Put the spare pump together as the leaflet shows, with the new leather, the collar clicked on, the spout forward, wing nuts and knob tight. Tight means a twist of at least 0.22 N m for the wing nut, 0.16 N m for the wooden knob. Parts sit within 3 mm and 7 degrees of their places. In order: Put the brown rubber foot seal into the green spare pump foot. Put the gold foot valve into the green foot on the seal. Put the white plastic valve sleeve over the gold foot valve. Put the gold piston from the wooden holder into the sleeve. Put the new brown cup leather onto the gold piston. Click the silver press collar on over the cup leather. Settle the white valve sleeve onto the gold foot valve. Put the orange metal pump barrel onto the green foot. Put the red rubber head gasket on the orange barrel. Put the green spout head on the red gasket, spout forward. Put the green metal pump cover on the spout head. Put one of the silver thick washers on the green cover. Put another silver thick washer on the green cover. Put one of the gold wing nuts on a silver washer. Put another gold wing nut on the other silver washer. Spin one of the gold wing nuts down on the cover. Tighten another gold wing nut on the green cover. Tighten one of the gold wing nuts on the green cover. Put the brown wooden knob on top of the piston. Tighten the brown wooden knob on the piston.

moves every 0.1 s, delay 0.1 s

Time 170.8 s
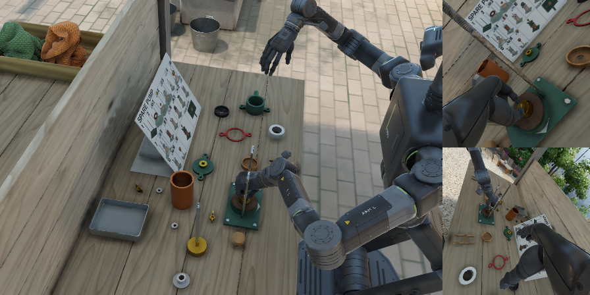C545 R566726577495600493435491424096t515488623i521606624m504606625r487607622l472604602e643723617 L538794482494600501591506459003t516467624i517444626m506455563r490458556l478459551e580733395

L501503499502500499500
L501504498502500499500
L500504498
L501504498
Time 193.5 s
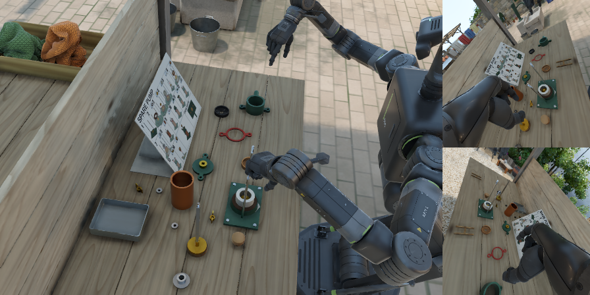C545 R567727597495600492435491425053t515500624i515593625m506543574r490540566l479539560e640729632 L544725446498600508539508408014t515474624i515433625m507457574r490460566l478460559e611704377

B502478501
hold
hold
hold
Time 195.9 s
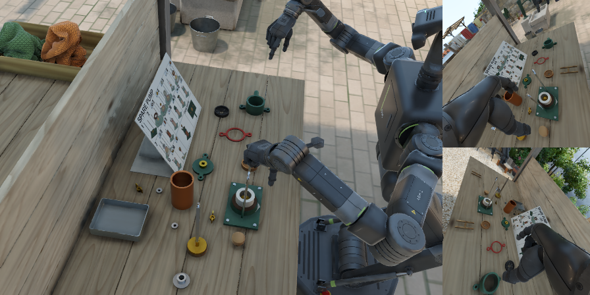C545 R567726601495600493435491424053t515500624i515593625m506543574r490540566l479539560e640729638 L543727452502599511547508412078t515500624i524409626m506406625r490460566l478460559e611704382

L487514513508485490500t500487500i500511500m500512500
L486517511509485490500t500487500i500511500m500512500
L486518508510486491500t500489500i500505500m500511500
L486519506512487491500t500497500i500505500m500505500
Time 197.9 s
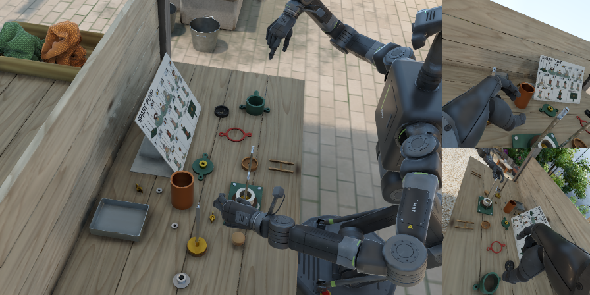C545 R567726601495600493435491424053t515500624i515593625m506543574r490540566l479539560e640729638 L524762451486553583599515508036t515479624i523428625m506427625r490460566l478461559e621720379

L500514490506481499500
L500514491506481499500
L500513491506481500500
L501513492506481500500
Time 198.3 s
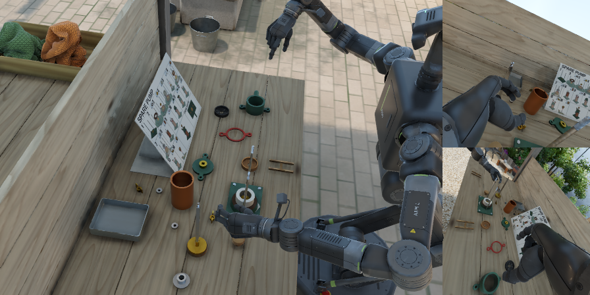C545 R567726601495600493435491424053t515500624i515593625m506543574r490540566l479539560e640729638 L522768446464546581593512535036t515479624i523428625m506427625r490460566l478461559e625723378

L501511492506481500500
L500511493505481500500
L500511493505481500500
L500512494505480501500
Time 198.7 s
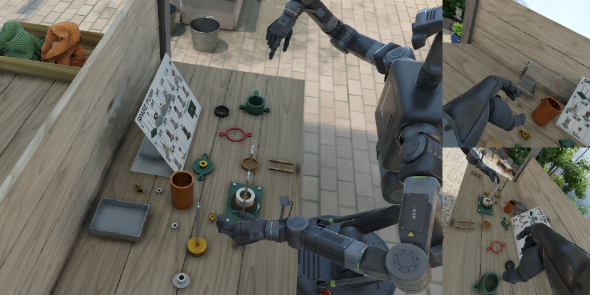C545 R567726601495600493435491424053t515500624i515593625m506543574r490540566l479539560e640729638 L521773442441540570578508562036t515479624i523428625m506427625r490460566l478461559e626729379

L500511494505480502500
L499511494505481502500
L499511494506481502500
L499511494505481503500
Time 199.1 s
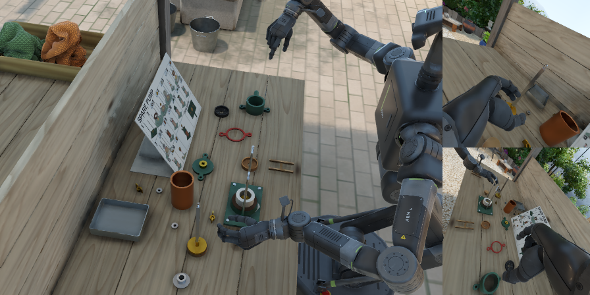C545 R567726601495600493435491424053t515500624i515593625m506543574r490540566l479539560e640729638 L520777439425534556561504579036t515479624i523428625m506427625r490460566l478461559e625736381

L499510495505481504500
L498510495504481506500
L498510496504481506500
L497510496504482507500
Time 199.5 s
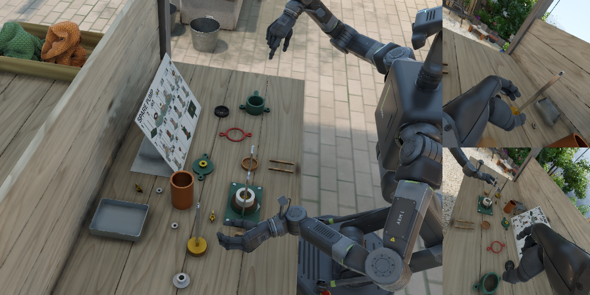C545 R567726601495600493435491424053t515500624i515593625m506543574r490540566l479539560e640729638 L519781436410526536538502592036t515479624i523428625m506427625r490460566l478461559e623747388

L496510496504484507500
L492509498502488506500
L484505501
L483502503500498501500
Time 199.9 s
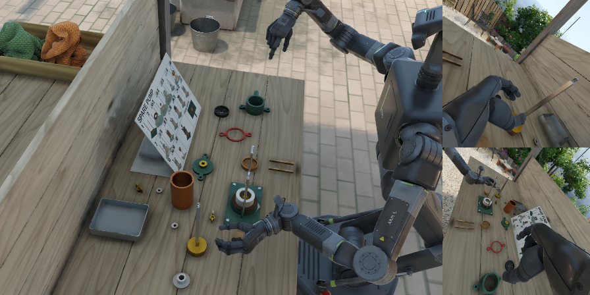C545 R567726601495600493435491424053t515500624i515593625m506543574r490540566l479539560e640729638 L516785434403516519519501598036t515479624i523428625m506427625r490460566l478461559e620758397

L490499502
hold
hold
hold
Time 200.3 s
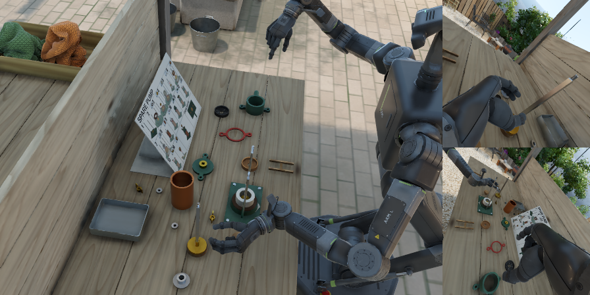C545 R567726601495600492435491424053t515500624i515593625m506543574r490540566l479539560e640729638 L512785435403516518518501598036t515479624i523428625m506427625r490460566l478461559e617760400

hold
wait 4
L492501503500498500500e492501507
L483503506500497500500
L477504508500497500500
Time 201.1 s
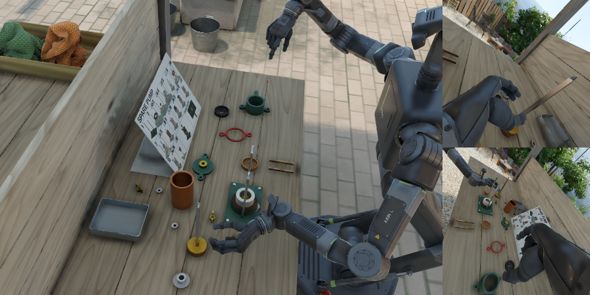C545 R567726601495600492435491424053t515500624i515593625m506543574r490540566l479539560e640729638 L511785435403516517518501598036t515479624i523428625m506427625r490460566l478461559e616760401

L477505506
L480503503
L485503501
L492501501
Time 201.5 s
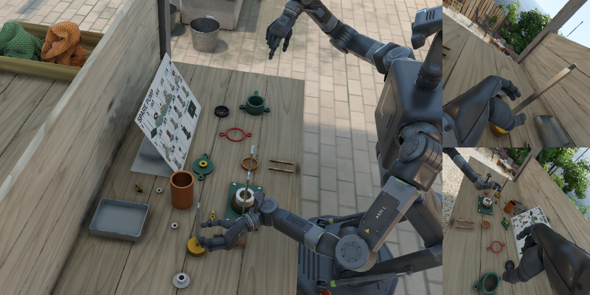C545 R567726601495600492435491424053t515500624i515593625m506543574r490540566l479539560e640729638 L502787438402516515515501599036t515479624i523428625m506427625r490460566l478461559e610762408

L498500500
hold
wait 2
Lt500497500i500502500m500502500
Lt500495500i500505500m500504500
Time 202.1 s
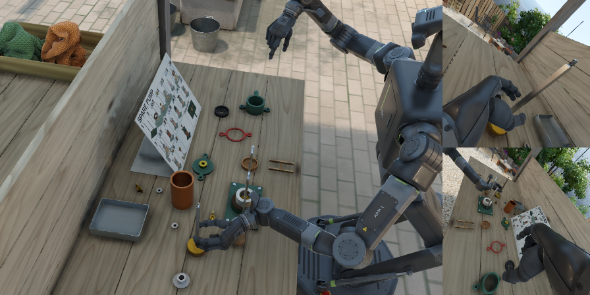C545 R567726601495600492435491424053t515500624i515593625m506543574r490540566l479539560e640729638 L500787438402516515515501599035t515478624i523428625m506428625r490460566l478461559e609763410

Lt500495500m500504500
Lt500496500i500505500m500504500
Lt500496500i500505500m500504500
Lt500496500i500505500m500504500
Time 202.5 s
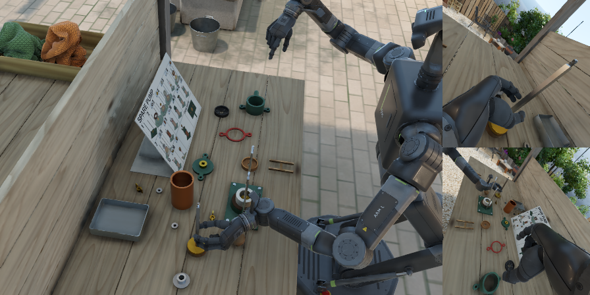C545 R567726601495600492435491424053t515500624i515593625m506543574r490540566l479539560e640729638 L500787438402516515515501599024t515472624i524435625m506433625r490460566l478461559e609763410

Lt500496500i500505500m500504500
Lt500496500i500505500m500504500
Lt500496500i500505500m500504500
Lt500496500i500505500m500504500
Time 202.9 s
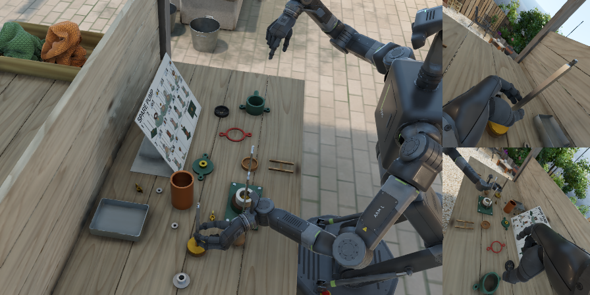C545 R567726601495600492435491424053t515500624i515593625m506543574r490540566l479539560e640729638 L500788438402516515515501599014t515468624i524440625m506438625r490460566l478461559e609763410

Lt500496500i500505500m500504500
Lt500496500i500501500m500504500
Lt500501500m500504500
Lm500505500
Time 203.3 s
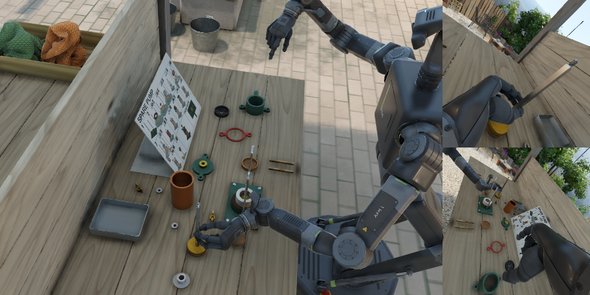C545 R567726601495600492435491424053t515500624i515593625m506543574r490540566l479539560e640729638 L500787438402516515515501599008t515465625i524442626m506442625r490460566l478461559e609763410

Lt501488497i499508498m500504498r500500499
Lt502476491i498513495m499509494r500500497l501499498
Lt503468486i497517493m499513492l501499497
Lt503470486i496516493r500500497
Lt503470486i495516493r500500497l501500498
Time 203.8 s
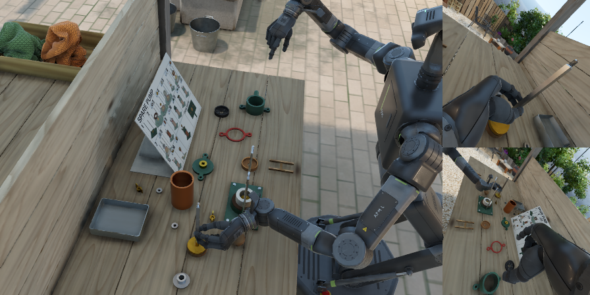C545 R567726601495600492435491424053t515500624i515593625m506543574r490540566l479539560e640729638 L500788438402516515515501599005t516463624i525444626m506444624r490460563l479461557e609763410

Lr500500497l500500498
Li497517493r500500497l500500498
hold
L501496499r500499497l500499498
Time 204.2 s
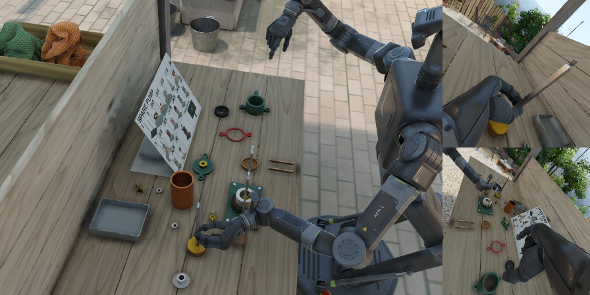C545 R567726601495600492435491424053t515500624i515593625m506543574r490540566l479539560e640729638 L500787438402516515515501599004t515463624i523444626m507444624r490460560l479460555e609763410

L500491500
L498482499
L496472498t504470486r500499498l500499498
L504470499e498490490
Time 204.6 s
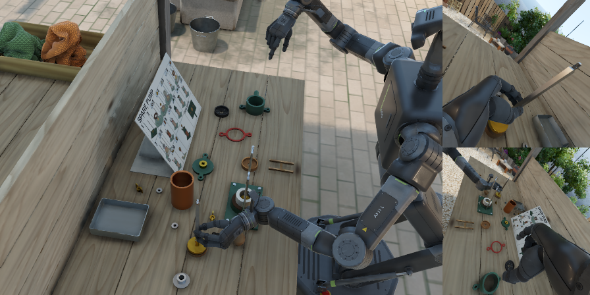C545 R567726601495600492435491424053t515500624i515593625m506543574r490540566l479539560e640729638 L499785438403517515515500599004t514463624i524445626m508444625r490459558l478459553e609762409

L520477504e505493486
L536486508t506470486i496515493m498514493r499498499e513497485
L543489510e517499485
L547488512500500500500e517500487
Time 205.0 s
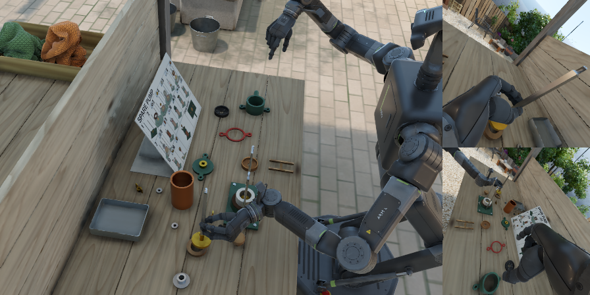C545 R567726601495600492435491424053t515500624i515593625m506543574r490540566l479539560e640729638 L508776440403517515515501599004t514463624i524445625m508443625r490457556l478459551e613759403

L551489515e517502489
L553489518500500500500e516504493
L552488519500500500500t508470486e514505496
L552488522
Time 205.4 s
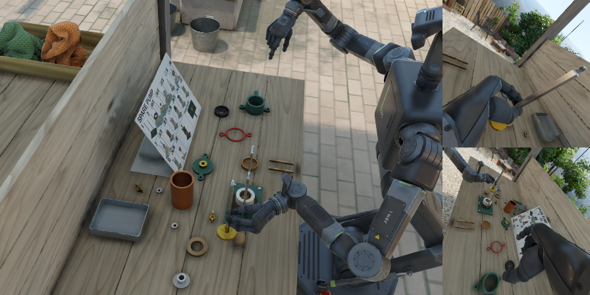C545 R567726601495600492435491424053t515500624i515593625m506543574r490540566l479539560e640729638 L526773445403518515515500599004t514463624i523445625m508443625r490457556l478459551e618760399

L552488525500500500500e519520510
L549488531e526533523
L546487537e531542537
L535489538e529542545
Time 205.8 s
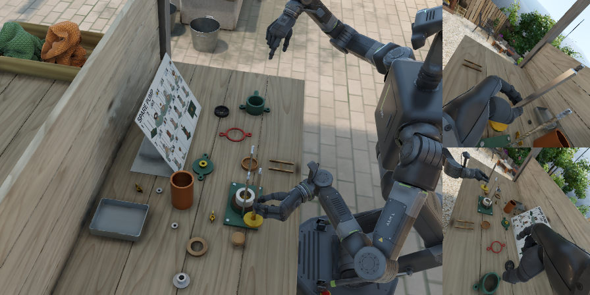C545 R567726601495600492435491424053t515500624i515593625m506543574r490540566l479539560e640729638 L546768456403519515515500599004t514463624i523445625m508443625r490457556l478459551e626767403

L522492535e525535546
L512493531500500502500e522528543
L509494530e522523543
L499499530e518519544
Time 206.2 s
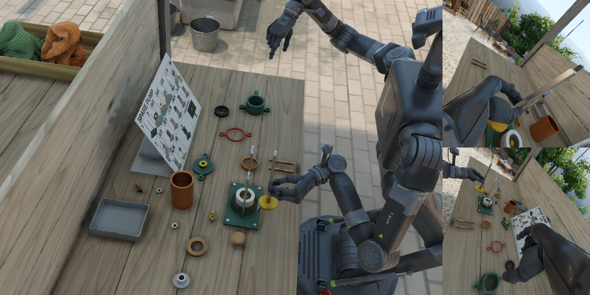C545 R567726601495600492435491424053t515500624i515593625m506543574r490540566l479539560e640729638 L557765470403518515515501599004t515463624i523445625m508443625r490457556l478459551e636781421

L482506530501500502500e502512540
L469511523t508469485m497514493
L465510510
L469508500500501500500
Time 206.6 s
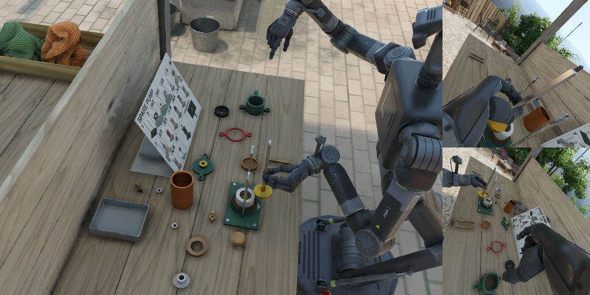C545 R567726601495600492435491424053t515500624i515593625m506543574r490540566l479539560e640729638 L549768483402516514515500599004t515463624i523445626m508444625r490457556l478459551e636787438

L477507498
L484506499
L490505500
L495502500
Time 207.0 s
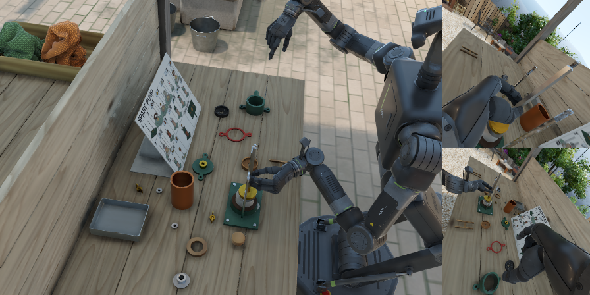C545 R567726601495600493435491424053t515500624i515593625m506543574r490540566l479539560e640729638 L540771482402516515516501599004t515463624i523444626m508444625r490457556l478459551e632786439

hold
hold
hold
hold
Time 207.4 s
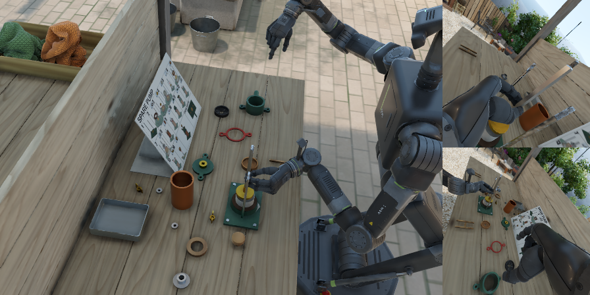C545 R567726601495600492435491424053t515500624i515593625m506543574r490540566l479539560e640729638 L539772483403516515516500599004t515463624i523444626m508444625r490457556l478459551e632786439

L502500499
L503501499
L503502499
L502502498
